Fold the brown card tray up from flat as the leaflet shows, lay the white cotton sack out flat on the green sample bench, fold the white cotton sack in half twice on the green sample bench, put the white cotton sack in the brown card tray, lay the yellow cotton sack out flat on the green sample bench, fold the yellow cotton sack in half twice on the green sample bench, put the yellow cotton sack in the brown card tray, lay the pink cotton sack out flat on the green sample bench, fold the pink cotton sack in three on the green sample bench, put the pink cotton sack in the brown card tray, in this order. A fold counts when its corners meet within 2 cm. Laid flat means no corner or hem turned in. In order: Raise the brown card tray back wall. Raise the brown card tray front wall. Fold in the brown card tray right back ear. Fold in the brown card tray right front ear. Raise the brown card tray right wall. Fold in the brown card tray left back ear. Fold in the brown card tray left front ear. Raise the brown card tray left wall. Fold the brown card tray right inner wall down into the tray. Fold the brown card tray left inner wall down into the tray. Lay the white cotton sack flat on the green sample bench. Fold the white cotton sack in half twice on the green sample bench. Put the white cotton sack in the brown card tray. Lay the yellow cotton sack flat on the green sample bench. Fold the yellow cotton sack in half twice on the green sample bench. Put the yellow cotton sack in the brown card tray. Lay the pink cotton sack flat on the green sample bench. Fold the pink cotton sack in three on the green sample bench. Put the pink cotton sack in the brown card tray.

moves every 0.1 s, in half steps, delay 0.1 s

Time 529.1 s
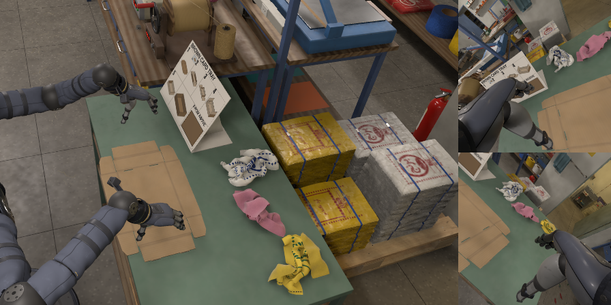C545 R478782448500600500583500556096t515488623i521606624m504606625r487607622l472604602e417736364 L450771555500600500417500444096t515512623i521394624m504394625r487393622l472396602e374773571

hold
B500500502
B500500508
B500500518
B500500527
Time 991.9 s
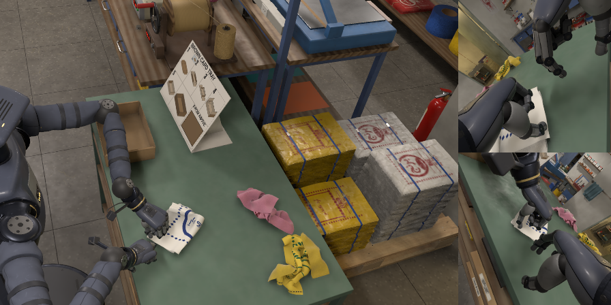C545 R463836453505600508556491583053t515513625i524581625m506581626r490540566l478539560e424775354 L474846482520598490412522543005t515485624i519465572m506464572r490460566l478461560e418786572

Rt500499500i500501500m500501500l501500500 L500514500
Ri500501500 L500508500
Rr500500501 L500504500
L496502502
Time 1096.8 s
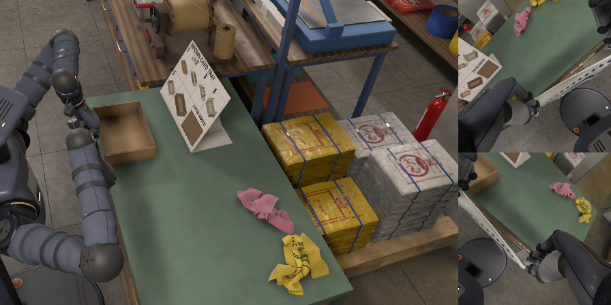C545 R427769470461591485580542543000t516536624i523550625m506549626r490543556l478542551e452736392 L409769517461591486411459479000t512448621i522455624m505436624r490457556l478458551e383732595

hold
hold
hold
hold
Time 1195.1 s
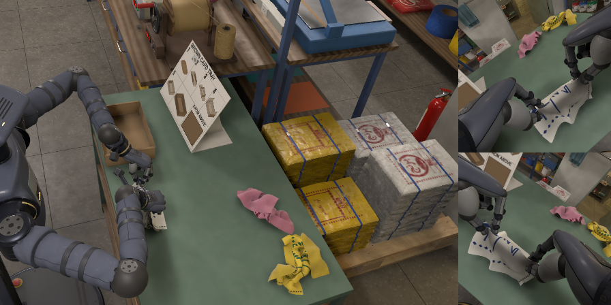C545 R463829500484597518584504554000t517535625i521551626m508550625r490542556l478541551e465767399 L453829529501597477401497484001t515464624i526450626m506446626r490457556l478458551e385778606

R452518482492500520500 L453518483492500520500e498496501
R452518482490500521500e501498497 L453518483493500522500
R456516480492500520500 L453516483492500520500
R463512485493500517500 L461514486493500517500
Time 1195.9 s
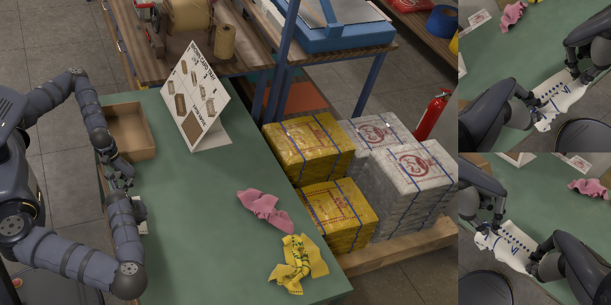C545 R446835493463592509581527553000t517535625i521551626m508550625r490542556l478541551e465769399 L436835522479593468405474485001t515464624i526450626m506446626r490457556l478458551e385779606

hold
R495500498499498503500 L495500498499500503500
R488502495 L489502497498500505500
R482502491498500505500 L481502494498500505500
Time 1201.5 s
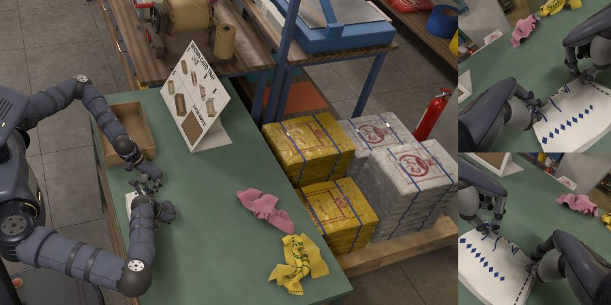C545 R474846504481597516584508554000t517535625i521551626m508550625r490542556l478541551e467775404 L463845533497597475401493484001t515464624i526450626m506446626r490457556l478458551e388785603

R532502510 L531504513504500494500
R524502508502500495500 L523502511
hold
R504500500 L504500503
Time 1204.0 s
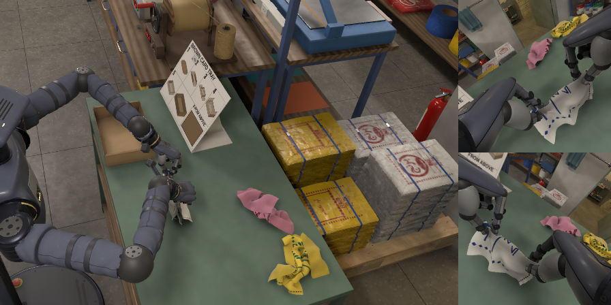C545 R488825510488597519584500554000t517535625i521551626m508550625r490542556l478541551e467764407 L478825538504597478401500484001t515464624i526450626m506446626r490457556l478458551e393774602

R483508493 L482508496
R502508499 L501510502
R518512504 L515512508
R527514509 L526514511
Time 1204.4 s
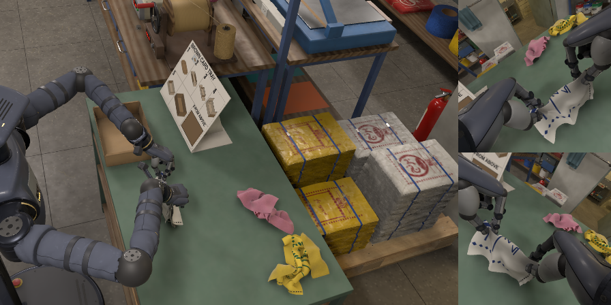C545 R484827508488597519584500554000t517535625i521551626m508550625r490542556l478541551e467765406 L473827537504597478401500484001t515464624i526450626m506446626r490457556l478458551e391775602

R531518511 L531518513
R532520510 L530520514
R530520510 L527522513
R519524506 L518526509
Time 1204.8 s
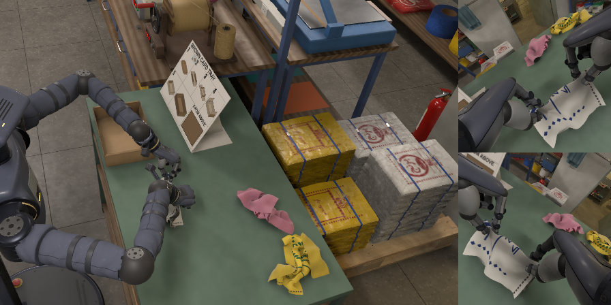C545 R490831510487597518584501554000t517535625i521551626m508550625r490542556l478541551e468767409 L479830539504597478401500484001t515464624i526450626m506446626r490457556l478458551e393777601

R510528502 L509528504
R504526500 L504526503
R502520499e501506502 L501520502
R502510499e500498500
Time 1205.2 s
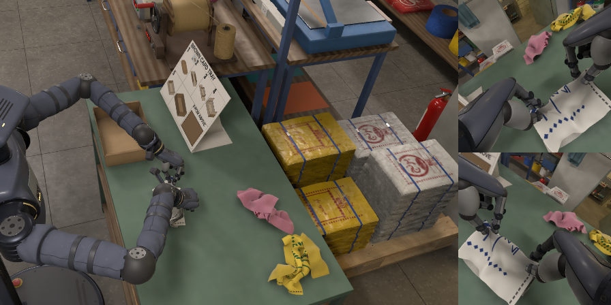C545 R492836511487597518584501554000t517535625i521551626m508550625r490542556l478541551e468770410 L482836540503597478401500484001t515464624i526450626m506446626r490457556l478458551e395780600

Le502496499
R502500499
L501500502
hold
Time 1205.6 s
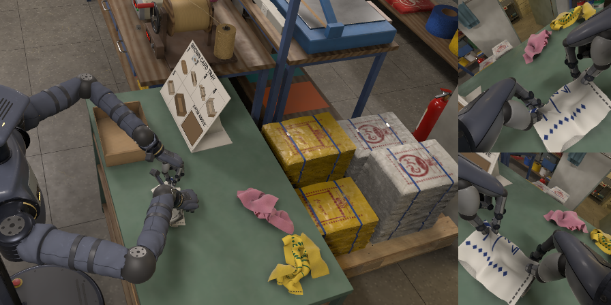C545 R492837511487597519584501554000t517535625i521551626m508550625r490542556l478541551e468770411 L482837540504597478401500484001t515464624i526450626m506446626r490457556l478458551e395780600

hold
R496500497 L493502499
R488502495 L487502497
R481504489 L479504495
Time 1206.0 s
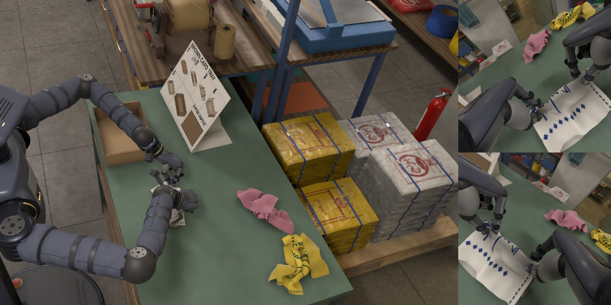C545 R492838511487597519584501554000t517535625i521551626m508550625r490542556l478541551e468770411 L481837540504597478401500484001t515464624i526450626m506446626r490457556l478458551e395780600

R476506488 L473506491
R473506487 L470508490
R471508488 L473510491
R474512489 L473514491
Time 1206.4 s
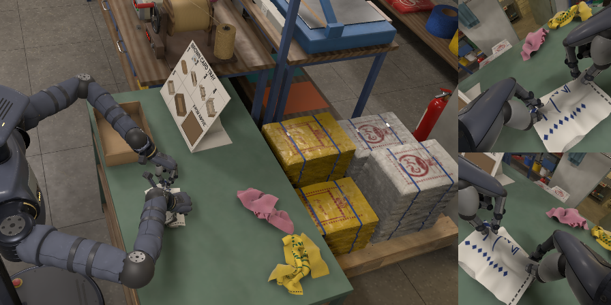C545 R486839509488597519584500554000t517535625i521551626m508550625r490542556l478541551e468771408 L476839537504597478401500484001t515464624i526450626m506446626r490457556l478458551e392782601

R477518489 L476516492
R479520490 L477520494
R479520490 L478520493
R482518491 L481518494
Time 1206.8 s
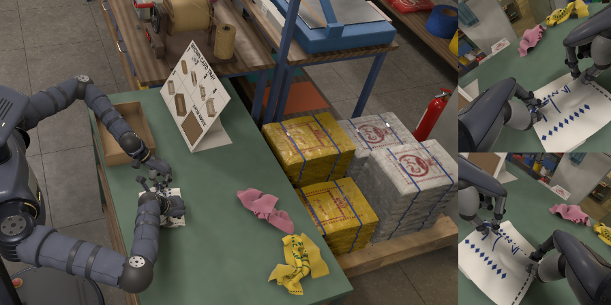C545 R481843507488597519584500554000t517535625i521551626m508550625r490542556l478541551e467774406 L470842536504597478401500484001t515464624i526450626m506446626r490457556l478458551e390784602

R487512493 L487514496e498500501
R495506496
R499502498 L498502501
hold
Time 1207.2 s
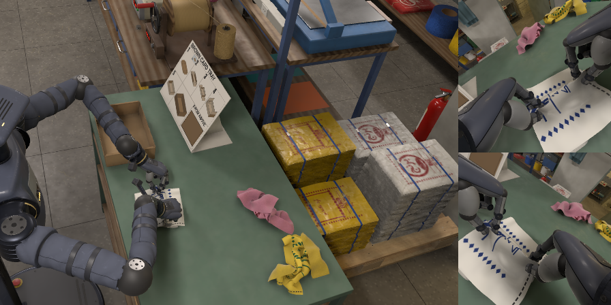C545 R479845506487597519584500554000t517535625i521551626m508550625r490542556l478541551e467776405 L468845535504597478401500484001t515464624i526450626m506446626r490457556l478458551e390785602

hold
R491504496499500503500 L490504498499500503500
R479508490498500505500 L478508493498500505500
R468510485497500508500e498498496 L467510488497500508500
R460510482496500509500e498498492 L457510486497500511500
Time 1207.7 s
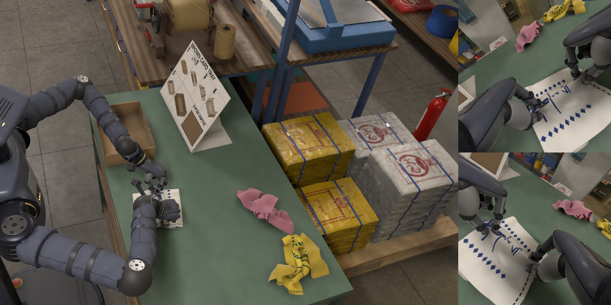C545 R476846505485597518584502554000t517535625i521551626m508550625r490542556l478541551e467776405 L466845534502597477401498484001t515464624i526450626m506446626r490457556l478458551e389785603

R454508481494500510500e498498487 L452508484497500511500
R452504480495500512500e497496490 L451504482497500511500
R451502478495500512500 L451502482496500513500
R451502478495500512500 L451502482496500513500
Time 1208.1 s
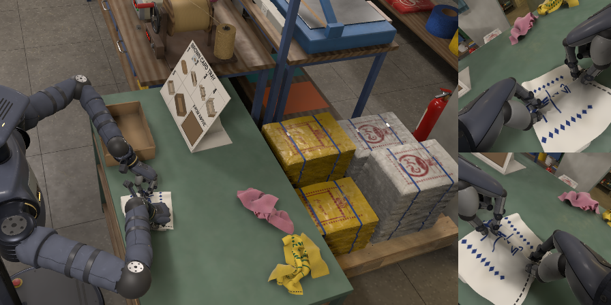C545 R466847501478596515584510554000t517535625i521551626m508550625r490542556l478541551e466776403 L456847530495597475402491484001t515464624i526450626m506446626r490457556l478458551e387786604

R452502480495498512500 L451502482497500511500
R452502480495498512500 L451502482497500511500
R452502480495500512500 L451502482496500513500
R452502480495500512500e499496494 L450502481496500513500e498496501
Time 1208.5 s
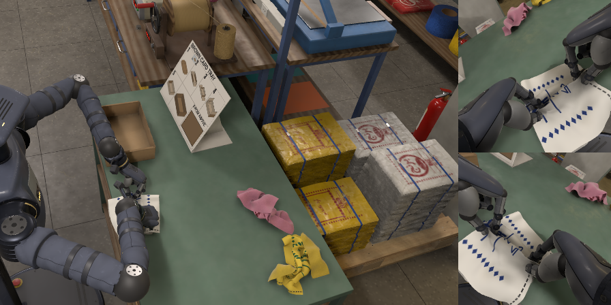C545 R455847497470595512582519554000t517535625i521551626m508550625r490542556l478541551e466776401 L445847526487595472403482485001t515464624i526450626m506446626r490457556l478458551e385786605

R452502480495500512500e499494498 L450502481496500513500
R453502479495500512500 L453502483495500512500
R461500484496500509500 L460502487497500511500
R471500488496500506500 L470502490
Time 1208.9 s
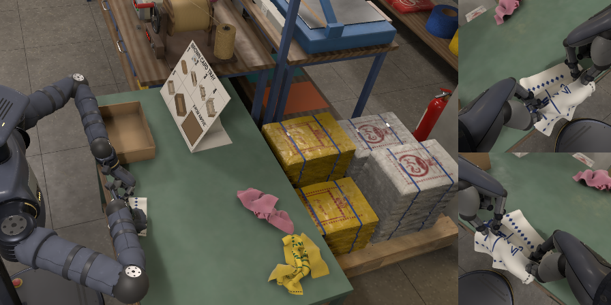C545 R445847493463592510581527553000t517535625i521551626m508550625r490542556l478541551e465776400 L434847522479592468405473485001t514464624i526450626m506446626r490457556l478458551e384786605

R486502494 L484502495500500504500
R496502497499498503500
hold
hold
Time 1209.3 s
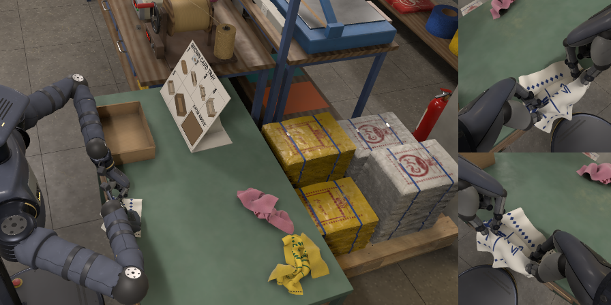C545 R441847491460591508580530552000t517535625i521551626m508550625r490542556l478541551e465776399 L430847520476592467406470485001t514464624i526450626m506446626r490457556l478458551e384787605

hold
hold
hold
hold
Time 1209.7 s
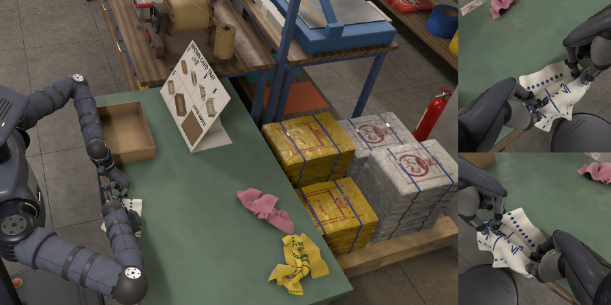C545 R441847491460591508579531553000t517535625i521551626m508550625r490542556l478541551e465776399 L430847520476591467406470485001t514464624i526450626m506446626r490457556l478458551e384786605

hold
hold
hold
hold
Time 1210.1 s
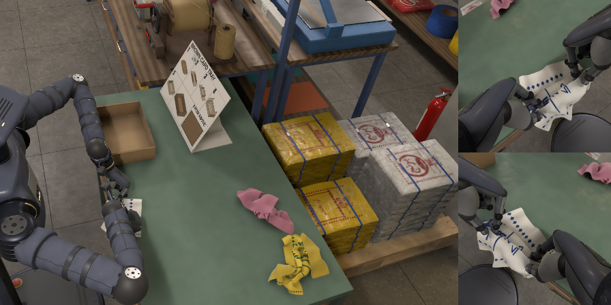C545 R441847491460591508579531553000t517535625i521551626m508550625r490542556l478541551e465776399 L430847520476591467406470485001t514464624i526450626m506446626r490457556l478458551e384786605

R508500503501500497500 L507502505501500497500
R517502507502500495500 L518504509502500495500
R528504511503500492500 L527506513504500494500
R536504513504500491500 L535506516504500491500
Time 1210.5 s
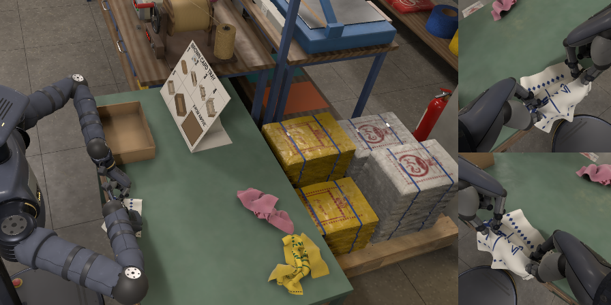C545 R442847492461592509580529553000t517535625i521551626m508550625r490542556l478541551e465776399 L432847521478592468405472485001t514464624i526450626m506446626r490457556l478458551e383787605

R544504516503500489500 L540504518504500491500
R546504515503500489500e503494505 L543504518503500489500
R547502517505500488500 L546502519505500488500
R548500518504500487500 L547502521505500488500
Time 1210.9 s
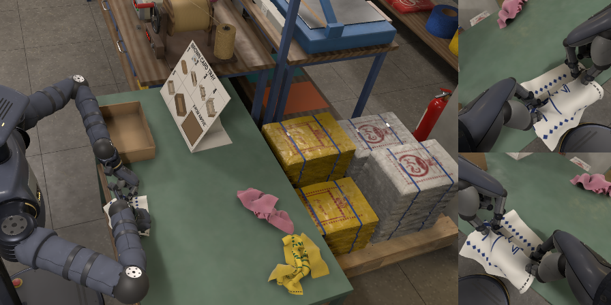C545 R451848495468594511582522553000t517535625i521551626m508550625r490542556l478541551e465776400 L440848524484594470403479485001t515464624i526450626m506446626r490457556l478458551e384787605

R549502518503500487500 L548502520505500488500e508494498
R549502518503500489500 L548502520505500488500
R549502518505500488500 L548502520505502488500
R547502517505502488500 L548502518504504491500
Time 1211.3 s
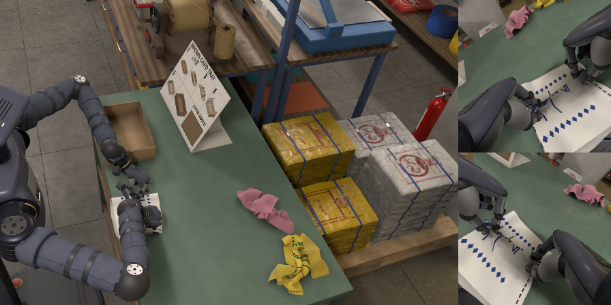C545 R461848499476596514583513554000t517535625i521551626m508550625r490542556l478541551e466777402 L451848528492596474402488484001t515464624i526450626m506446626r490457556l478458551e386787604

R538500512503510492500 L547502517503508492500
R528500506501516493500 L545502513501516493500
R524502503501520493500e504502512 L544502511502520495500
R520502503502522495500 L545502509503522496500
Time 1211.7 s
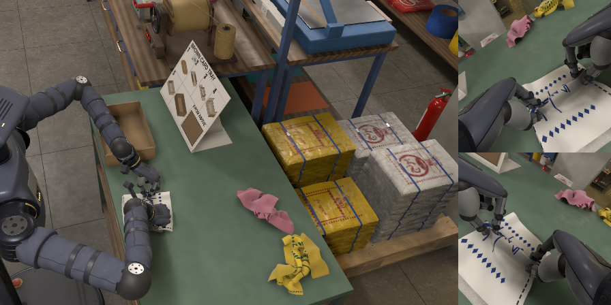C545 R469848502483597517587507548000t517535625i521551626m508550625r490542556l478541551e466778404 L461848531496597475401494491001t515464624i526450626m506446626r490457556l478458551e388786603

R519500502500524496500 L545502509503524496500
R519502502500524496500 L545502509500524496500
R517502503500524496500t500519494i500488496m497492496r499501500 L545500509500524496500e520486490
R517502503500522496500t500522492i499487495m497491495 L545500509500524496500e526488485
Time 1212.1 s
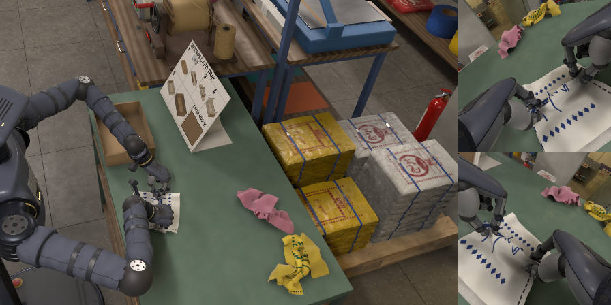C545 R474848502490597520595503532000t517535625i521551626m508550625r490542556l478541551e467780407 L470848532495597477400497508001t515464624i526450626m506447626r490457556l478458551e392784601

R516500501501522497500t500524491i498487494m497489494 L546502506500524496500e527492482
R514500502501524497500t500527489i496487494m498488493 L545502504502524495500
R509502500501526497500 L538500501501524497500
R503502496499526498500t499520493i496489496m501492496 L533500494501526497500
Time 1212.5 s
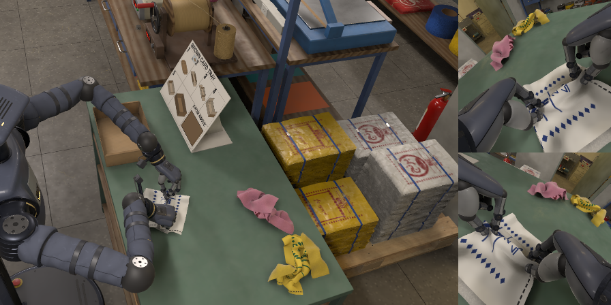C545 R477848503496597522599501515000t518535625i525551626m505549625r489543556l478541551e468781411 L479848533493597479403499526001t515464624i526450626m506447626r490457556l478458551e397782598

R498502496499526498500t497514496i497492497m498495497r500500499 L530502489501528497500
R497502495500528500500 L529502487499528498500
R497502495500528500500i497492497m498494497e504504525 L527502486500528500500
R497502495498528501500t498518494i497492497m499492496 L527502486500528500500
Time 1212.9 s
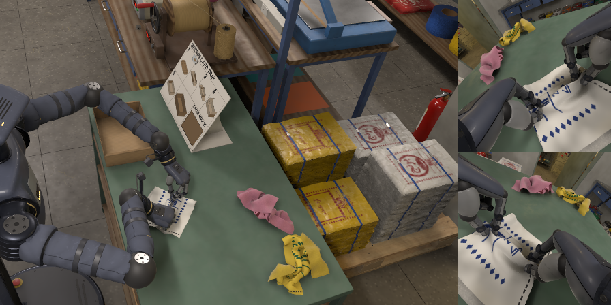C545 R478849502501597523600500495001t518534626i525549625m507550626r490543556l478541551e468784415 L486848531490598480411500545001t515464625i526450626m505447625r490457556l478458551e402785592

R497500495498526501500t499521493i496491496 L528502488500526500500
R495500496500526500500t499523492i496490496m499490495 L528502488500526500500
R495502496499522498500t500525491i496488495m498490494 L521502489502522499500
R498502496497516499500t500527490i497487495m498489494 L517502494501516497500
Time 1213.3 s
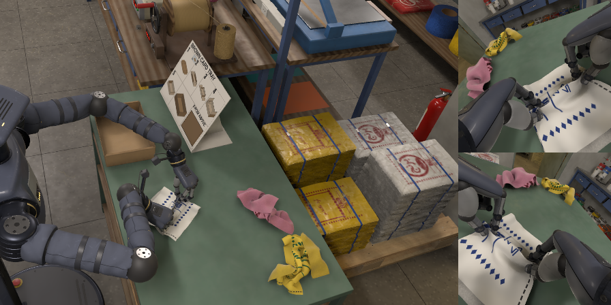C545 R477849501506597522597500474000t517534626i523550625m507549626r490543556l478541551e469785420 L491848528485597483422499562000t515464625i526450626m505447625r490457556l478458551e409789585

Rt501528489i496487494m499489493
L504502503500502500500
hold
Ri498484493m503490495
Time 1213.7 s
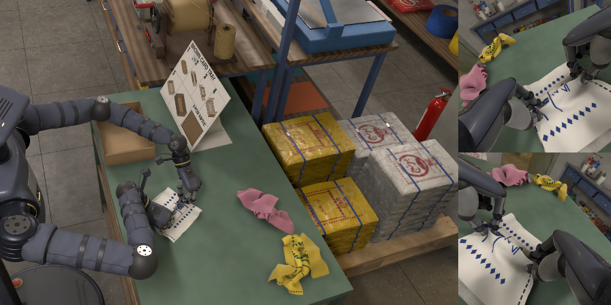C545 R477849501508597521594500467000t516535625i521552626m502548625r490543556l478541551e469787423 L493848527485597483427500568000t515464625i526450626m505447625r490457556l478458551e411791581

hold
R500500500500500500500m503491495 L500500500500500500500
hold
hold
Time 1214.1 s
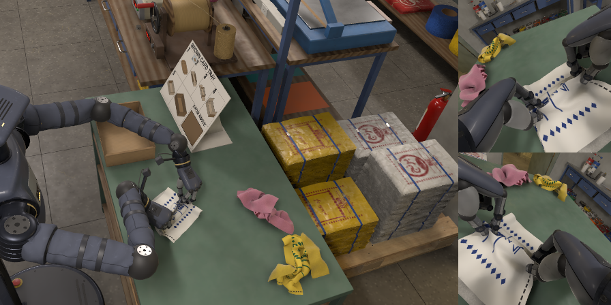C545 R477849501508597521594500467000t516535625i517552626m502547625r490543556l478541551e469787423 L493848527484597483427500569000t515464625i526450626m505447625r490457556l478458551e411791581

hold
R500500500500500500500 L500500500500500500500
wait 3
Rt501526490i503484494 Lm500511494
Rt500514494i505492497m503501498r500499502l500500501 Lt501487495i497503498m501501497r500500502l500501501
Rt499492499i505509501m504519502r500498506l501499503 Lt500509500i499484502m501483501r500501504l501503503
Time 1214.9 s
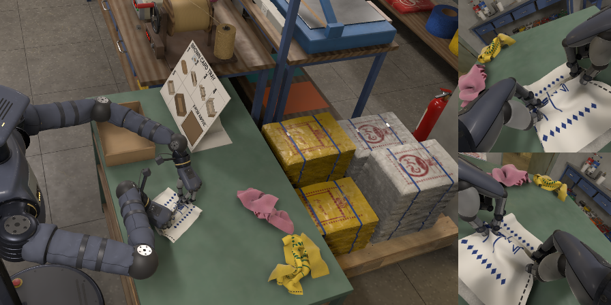C545 R477849501508597521594500467000t517535625i520552626m502547625r490543556l478541551e469787423 L493848527484597483427500568001t516464625i526450626m507447625r490457556l478458551e411791581

Rt497476499i503527501m503533501r500498509l501498507 Lt499525500i499471501m499470500r500501506l501502507
Rt497474499i501533500m502531500 Lt500530500i499472499m499472500r500501504
Rm501520499r500500504 Lt500520500i498480498l500500504
Rt500493500i500513498r500500502l500500502 Lm500495500r500500502
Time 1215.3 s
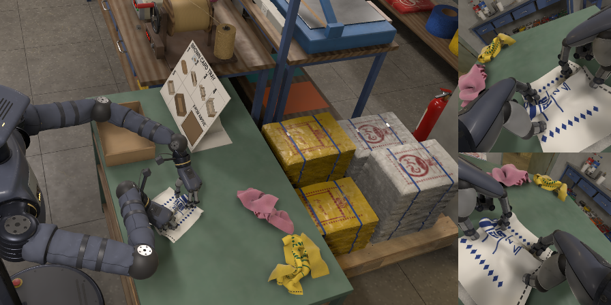C545 R477849501508597521594500467051t515513624i523577627m506580625r490541564l479539558e469787423 L493848527484597483427500568053t515487624i525422626m506418625r490459562l479461558e411791581

Ri500504499 Lt500501500l500500502
Li500499500r500500502
Lr500500502
hold
Lr500501501
Lr500501501
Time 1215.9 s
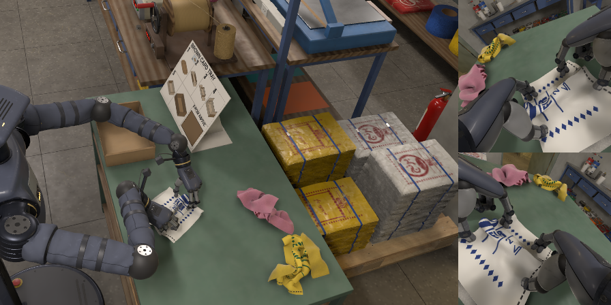C545 R477849501508597521594500467060t515509625i523584625m507585625r490540566l478539559e469787423 L493848527484597483427500569060t515491624i523416625m506416625r490460566l479461560e411791581

hold
R500496500 L500496500
R501478497500498500500 L499478503502498499500
R502458495500494500500 L496456506502494499500
R508440494498486501500 L486438512502484499500
R514432493496476502500 L473434518504476500500
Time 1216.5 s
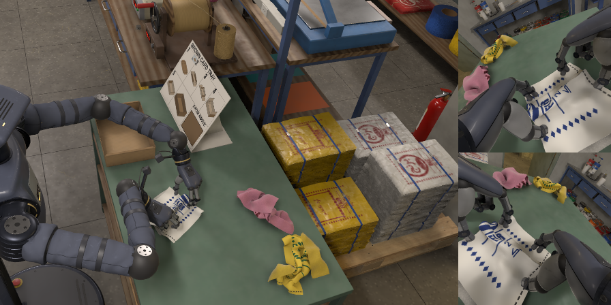C545 R478844501507597521595500469060t515509625i523584625m507585625r490540566l478539559e469784421 L493844527485597484426500567060t515491624i523416625m506416625r490460566l479461560e411788583

R524442490492464502500e499450453 L458444528508464503500e458436555
R533460485490456503500e494454445 L447460536509454504500
R537468484490452503500 L439468538509450504500
R537468484490452503500 L437470539509448504500
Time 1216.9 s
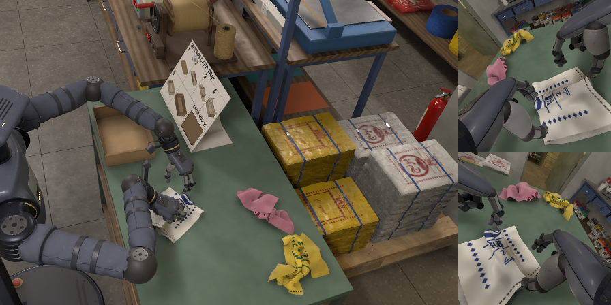C545 R481833499502598518599500489060t515509625i523584625m507585625r490540566l478539559e469775412 L486833532488598485413497550060t515491624i523416625m506416625r490460566l479461560e402775594

R537468484490450503500 L439468538509448504500
R537468484489450501500 L439468538509448504500
R537468484489450501500 L439468540512448505500
R535468485490452503500e489478474 L439470540512448505500e465464515
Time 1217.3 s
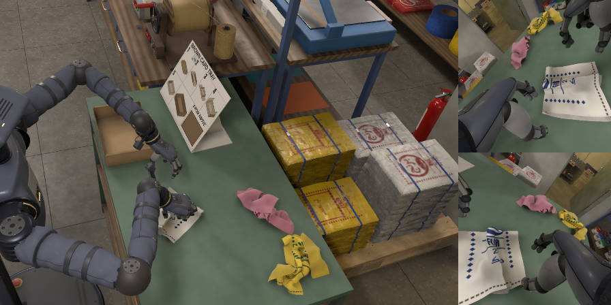C545 R490826494494600508595503530060t515509625i523584625m507585625r490540566l478539559e466770402 L471825542491599488401492508060t515491624i524416625m506416625r490460566l479461560e390766603

R535470485490452503500e492480479 L439470540510448506500e468466512
R535470485491452500500e494484488 L441470539510450506500e473470509
R529476487492460502500 L453476531509460504500
R520482490494472501500 L466484522506472504500
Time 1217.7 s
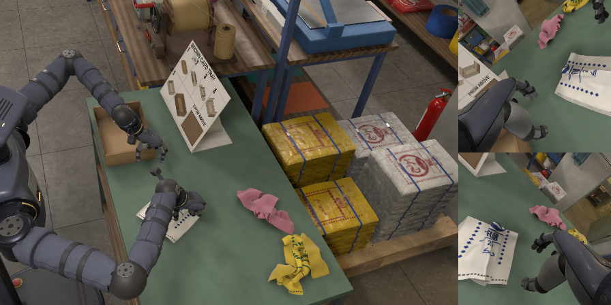C545 R498819491491600498578508562060t515509625i523584625m507585625r490540566l478539559e464766397 L458818551493599492405491469060t515491624i524416625m506416625r490460566l479461560e382759606

R509492495497484499500 L481492512505484504500
hold
hold
hold
